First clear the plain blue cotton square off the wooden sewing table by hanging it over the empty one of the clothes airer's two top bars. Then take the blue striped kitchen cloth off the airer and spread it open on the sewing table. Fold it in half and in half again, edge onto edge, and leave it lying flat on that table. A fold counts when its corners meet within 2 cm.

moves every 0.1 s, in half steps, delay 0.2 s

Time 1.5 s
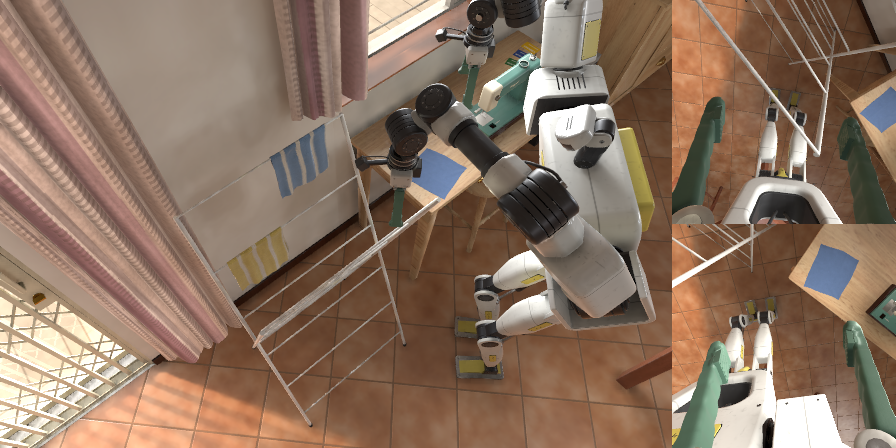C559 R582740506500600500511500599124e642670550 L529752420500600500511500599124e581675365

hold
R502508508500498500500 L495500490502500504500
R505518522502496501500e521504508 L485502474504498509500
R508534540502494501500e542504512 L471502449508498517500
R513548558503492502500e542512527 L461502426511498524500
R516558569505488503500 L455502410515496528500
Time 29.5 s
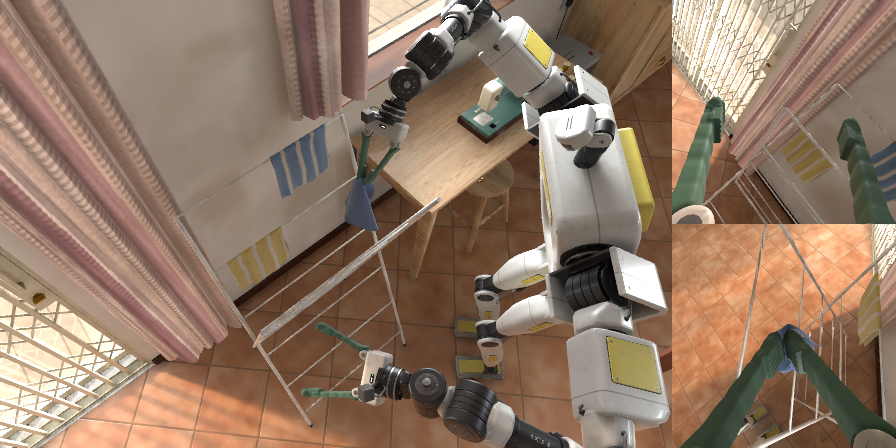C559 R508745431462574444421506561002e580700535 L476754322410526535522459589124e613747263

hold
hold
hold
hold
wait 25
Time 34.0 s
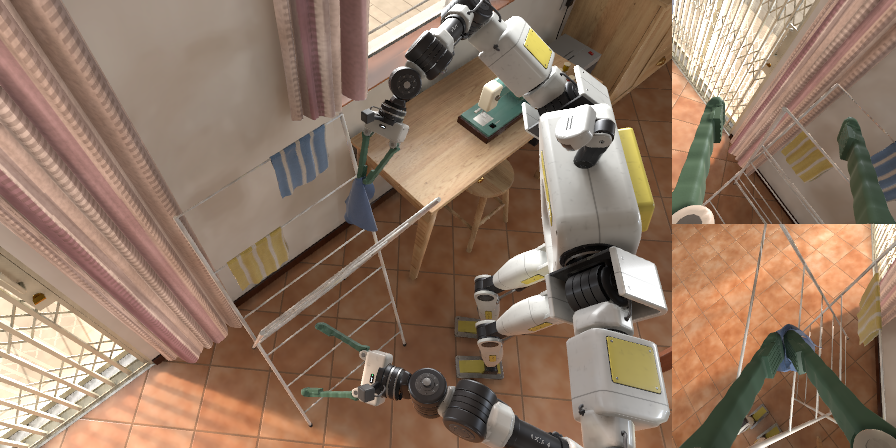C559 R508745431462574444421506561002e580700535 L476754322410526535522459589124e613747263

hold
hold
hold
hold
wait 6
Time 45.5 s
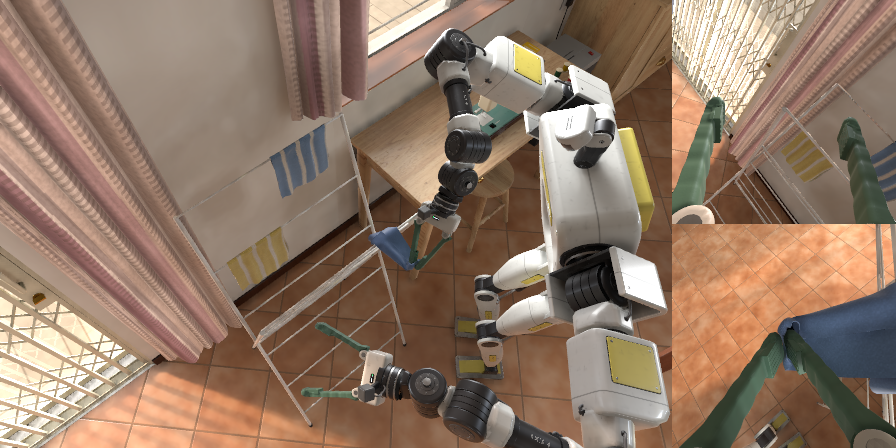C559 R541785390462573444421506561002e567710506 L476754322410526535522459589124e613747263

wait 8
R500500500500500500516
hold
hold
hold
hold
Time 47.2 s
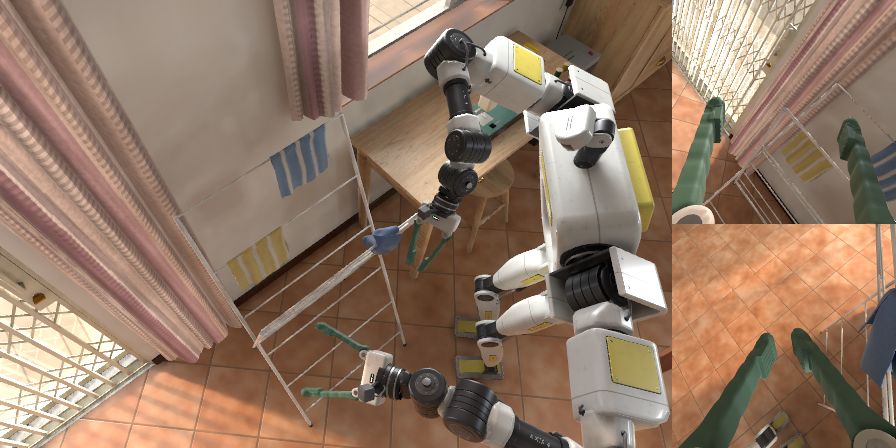C559 R541785390462573444421506561025e566710506 L476754322410526535522459589124e613747263

hold
R500500500500500500514
hold
hold
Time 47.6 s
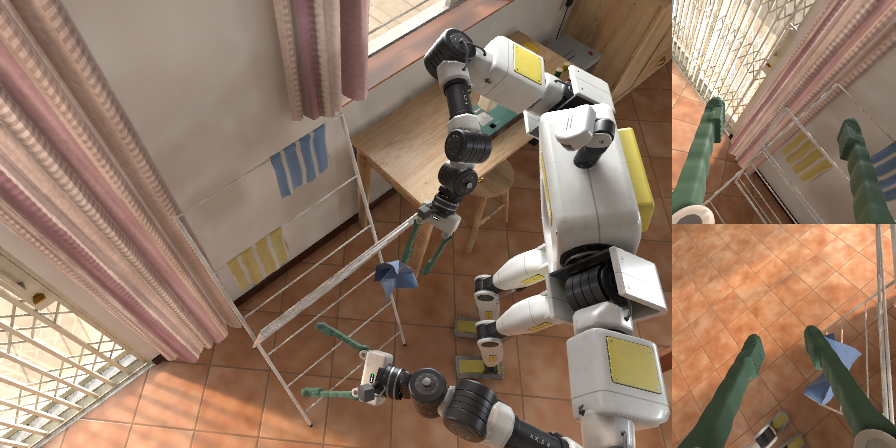C559 R541785390462573444421506561053e566710506 L476754322410526535522459589124e613747263

hold
hold
hold
hold
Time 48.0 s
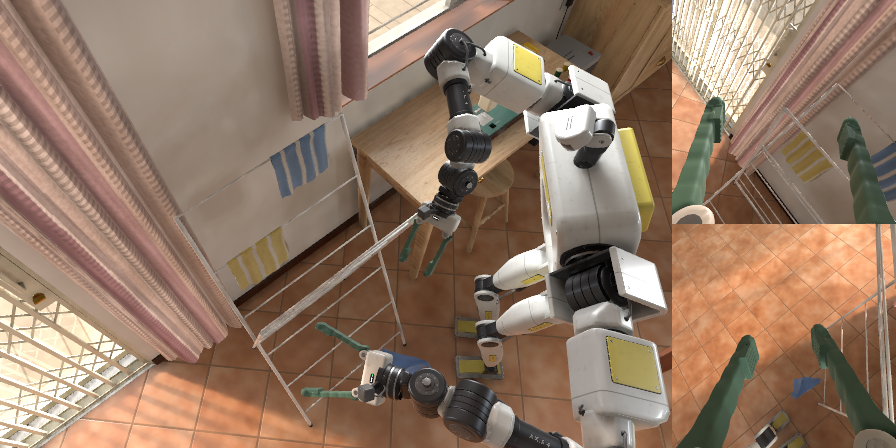C559 R541785390462573444421506561060e566710506 L476754322410526535522459589124e613747263

hold
R500494500
R498476503
R495454504e516470508
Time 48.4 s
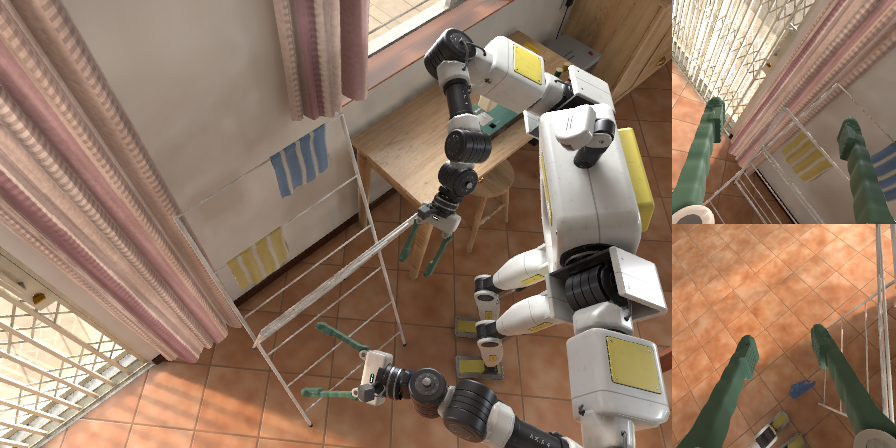C559 R541784390462573444421506561060e567710506 L476754322410526535522459589124e613747263

R494434506e525456509
R495420508e526458511
R494418510e525462513
R492424509
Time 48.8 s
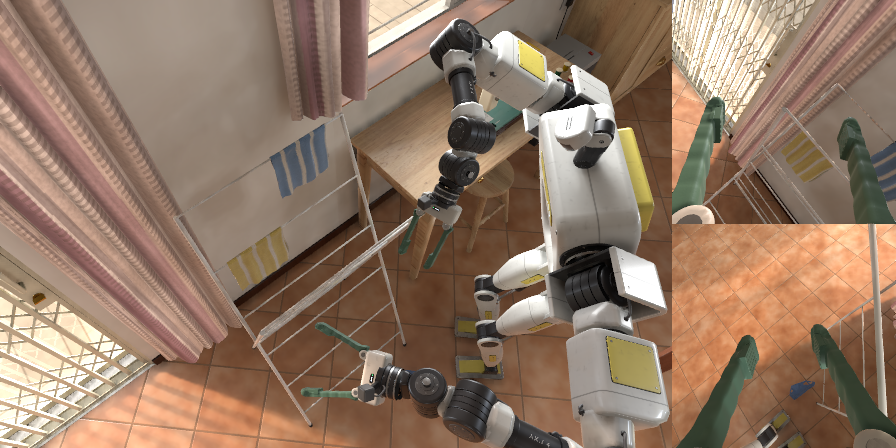C559 R540771392462573444421506561060e571702509 L476754322410526535522459589124e613747263

R494442506
R495462504
R497482501
hold
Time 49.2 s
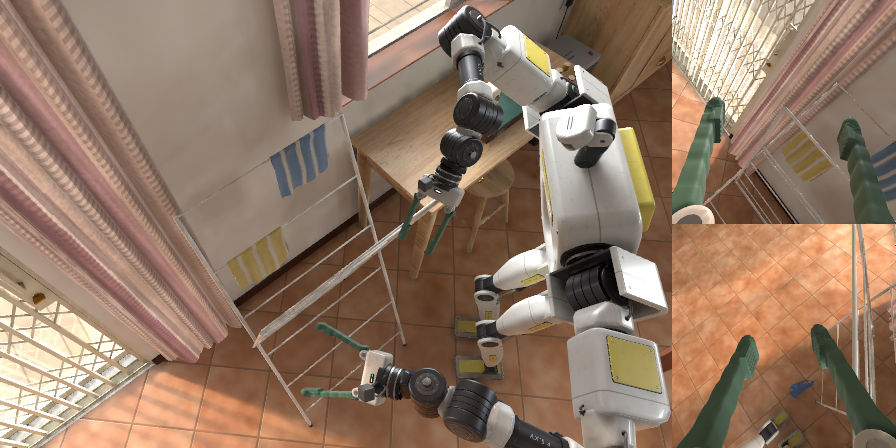C559 R539758393462573444421506561060e575697511 L476754322410526535522459589124e613747263

hold
R493488519 L508518503494502501500
R483476542 L520540506488504500500
R474464564 L532564509481504497500
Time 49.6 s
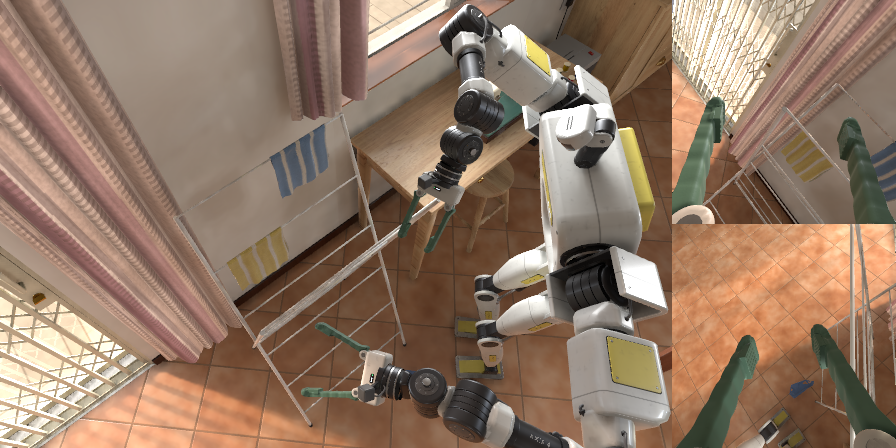C559 R538756395462573444421506561060e575696512 L477755322410527535523461589124e614747263

R470456578e522492566 L541582514475506498500
R467452586e530488569 L546596513471508498500
R468452589500502500500 L549600512469508497500
R470454590499504502500 L549600512469508497500
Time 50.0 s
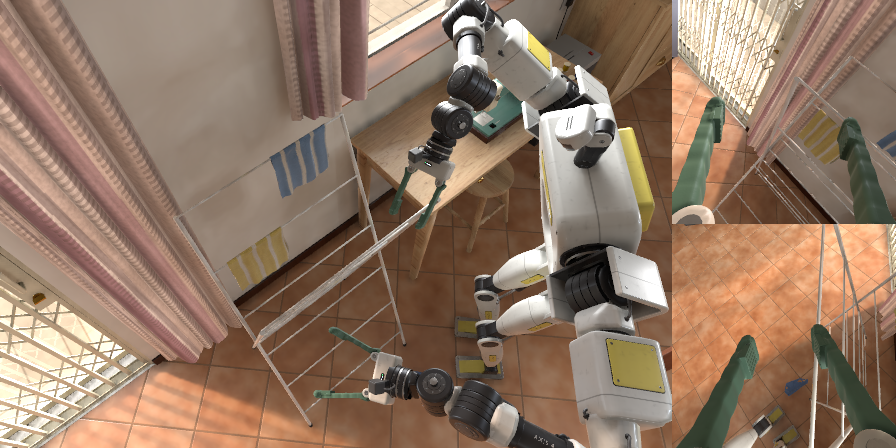C559 R532747411462573443421506561060e580695526 L485772325412534533526477594124e620752261

R472456593499508502500 L549602512469508497500
R475460596498510503500 L548602514467508496500
R479462598497512505500e542502572 L549602512467508496500
R485464599494514506500e547504572 L549600512469508497500
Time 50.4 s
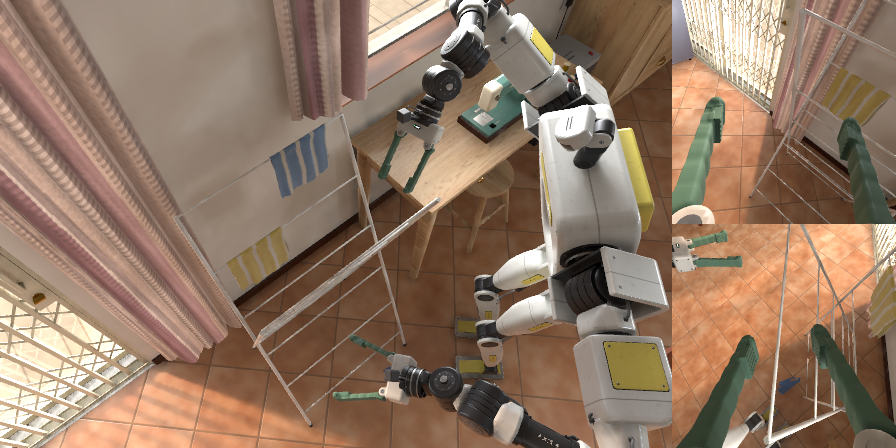C559 R526738431458572444424506565060e586696542 L496794327414543528531500595124e624755261

R487466600494516506500e548508570 L549600512469508497500
R488468601494518506500 L550600515470508495500
R487472603494520506500 L546602517473506495500
R488468601493520507500 L543602522475506494500
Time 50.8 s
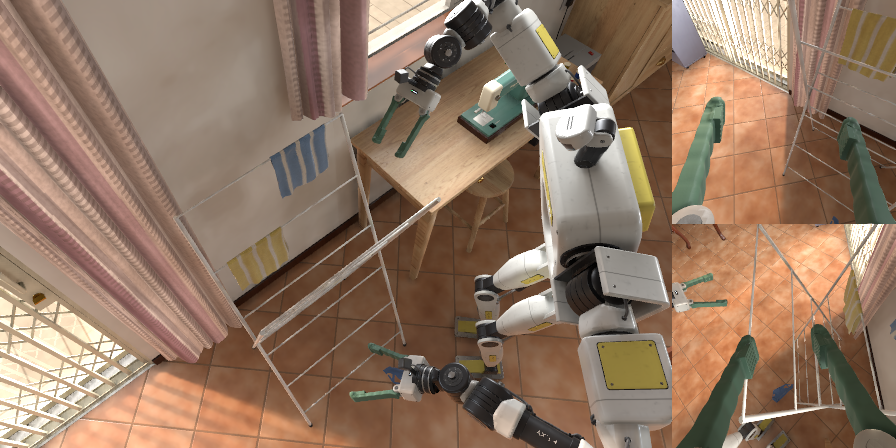C559 R523730453448567446432506573060e597698558 L507817330417551522537521590124e625756261

R488470601493520507500e554518557 L542602524478506491500
R490470602493520507500e554518553 L541602528480504490500e435506513
R490468602493520507500e552522549 L539600532483502489490e419506520
R490468602493518507500e548524544 L534598536486502489500
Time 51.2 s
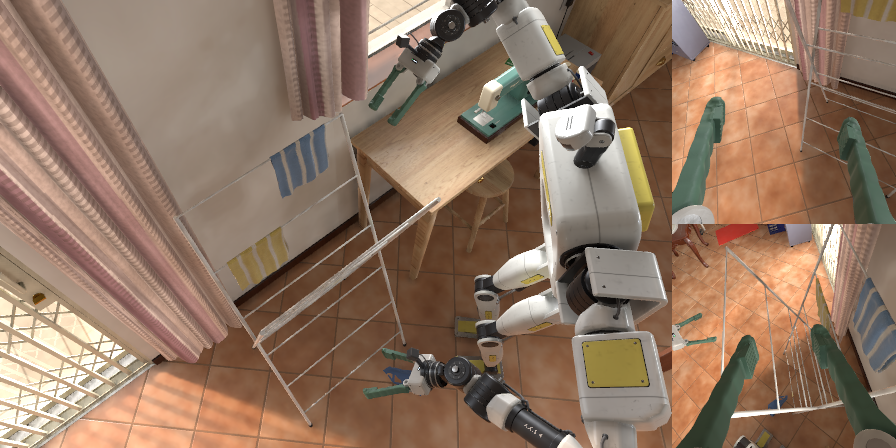C559 R521723476437560451443507582060e608703570 L516839335421560516543534584124e615757263

R490472602493520507500e546526540 L535602538488502485481
R489468600493520507500e544522535 L530598542492502483500e416536539
R489472600494518506500e536526530 L529598544495500482489e432552540
R492468599493518507500 L527594548497498482500e444560540
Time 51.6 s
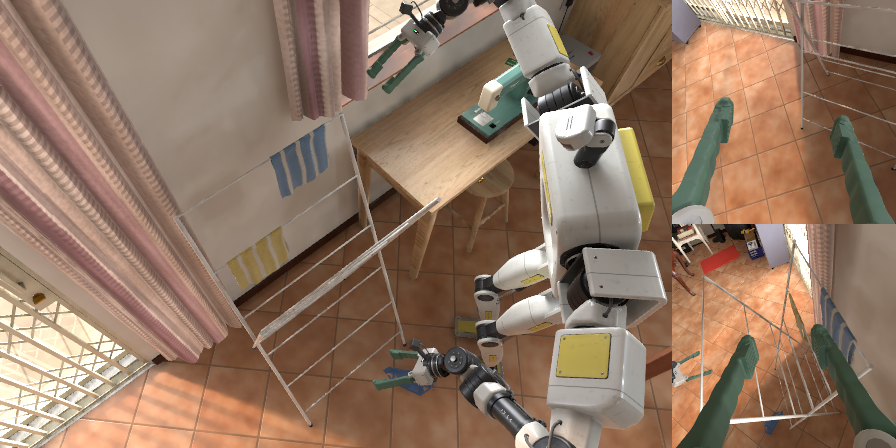C559 R519717498427554458455509589060e618708579 L523861344428569511548537580105e595762270

R491470601491520506500 L525596554498498480491e452568543
R490470602493520507500 L524596555501498479500
R490468602493520507500 L523594557501496479491
R491474593494518506500 L523594557501496479500
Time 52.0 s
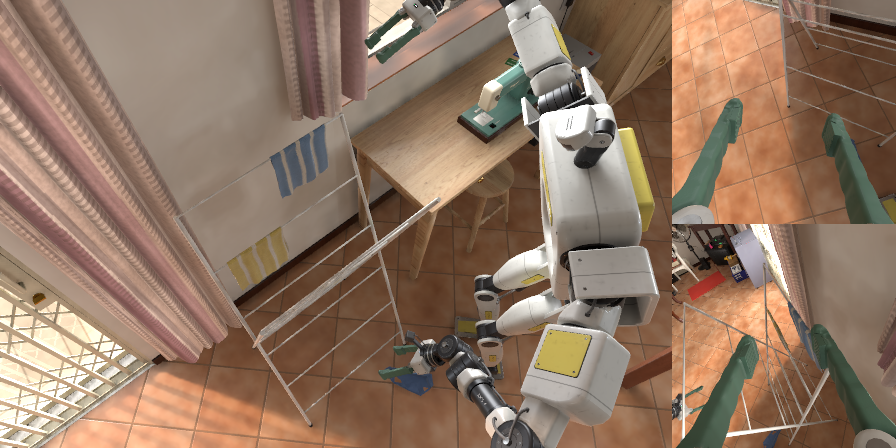C559 R517711517420549464465512593060e624713584 L528879353437577509551532580089e586773277

R492478577494516506500 L524596555502498478491e448552569
R494484555497512505500 L524596555502498478500e453552572
R498488534498508503500 L522594556500496477491e463556574
R499494516 L524594555500496477500e472558575
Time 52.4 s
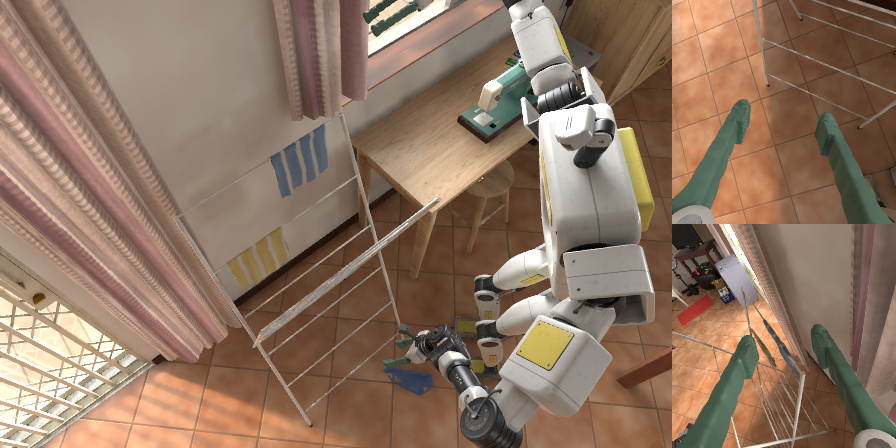C559 R515705537414543472477515596060e630717588 L534903367450586509553522582073e572788295

L524592555502496478491e478558576
L524594555501498479500e484560578
L523594557501498479491e489560581
L523594557501496479500e497560583
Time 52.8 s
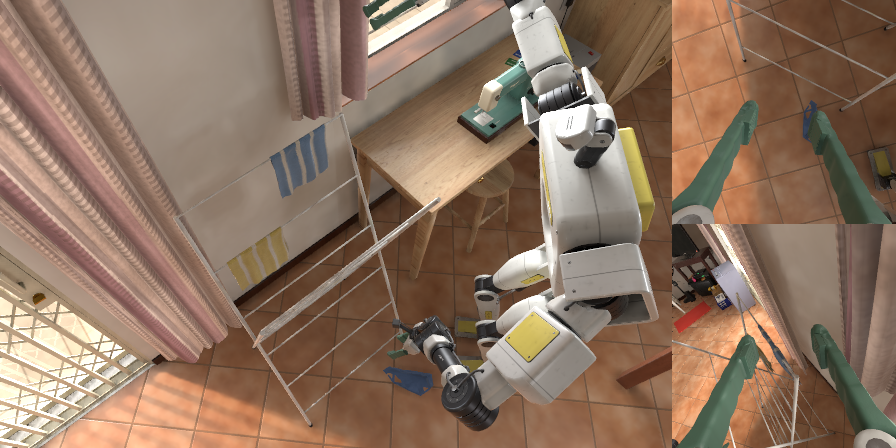C559 R515704539413542474479516596060e631718588 L539924379465593509553512584057e567801312

R500500500 L522590556501496479493e503558585
L520580550502498482500e508550581
L518570542501498484500e511542573
L514550530500498488500e509530553
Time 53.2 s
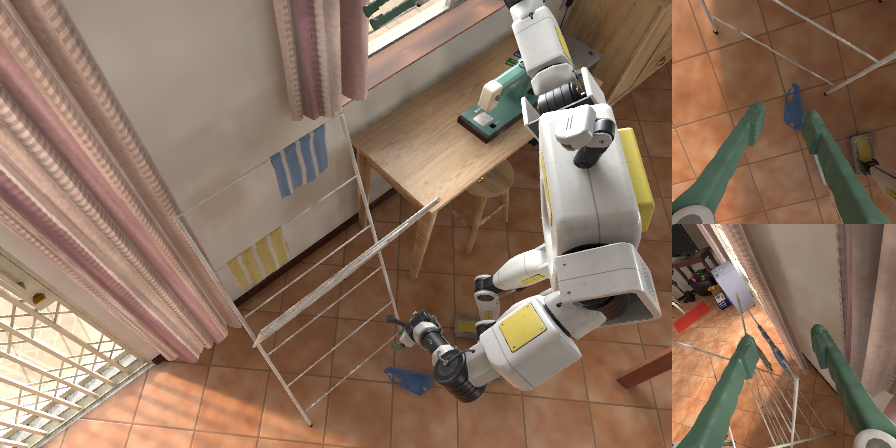C559 R515704539413542474479516596060e631718588 L544943391479597509552504585042e568814330

L510530518501500494500
L502512508501500498500
L501504503501500498497
hold
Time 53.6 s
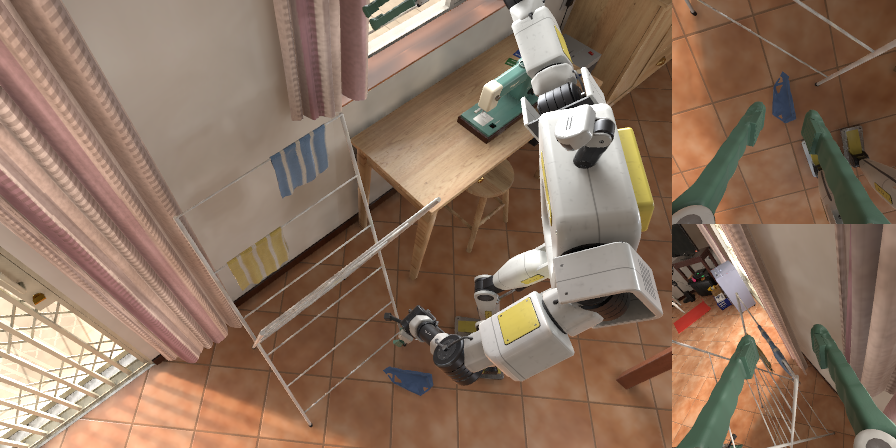C559 R515704539413542474479516596060e631718588 L546951396485598509552500585042e569819338

hold
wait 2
L500500500
R498508499e493508500 L504508500e509516496
R496522500501500498500e477528502 L507520500498500499500e521538485
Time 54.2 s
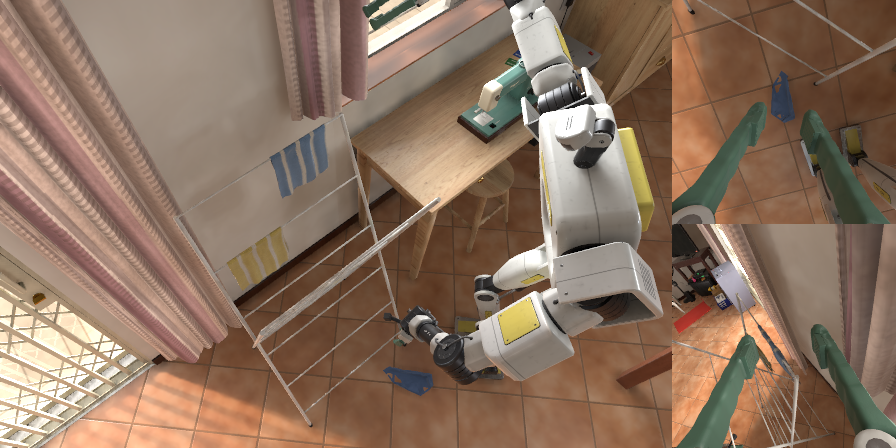C559 R515704539413542474479516596060e631718588 L546951396485598509552500585039e569819338

R493536500e466548502 L510532499e524558477
R493540500498500499500e461558502 L506540499e521568473
R497546501498500499500e465564504 L501546498500500500500e523572474
R500550500e467568503 L500552500e526574481
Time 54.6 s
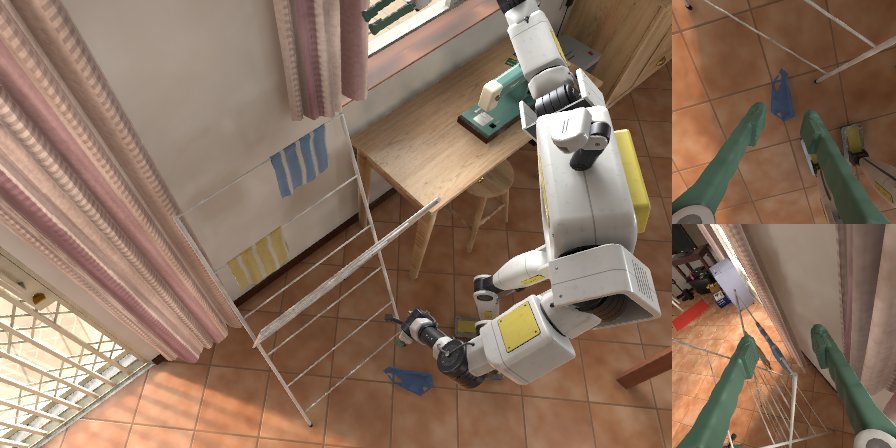C559 R514711539414543474479516596060e625727589 L548957396486599509552500585039e574830334

R502550501e472564504 L498550499e523570486
R502544501e476556501 L498544499e518562486
R501538498e481548500 L496538502e513556487
R499538497e486544500 L499540502e512556489
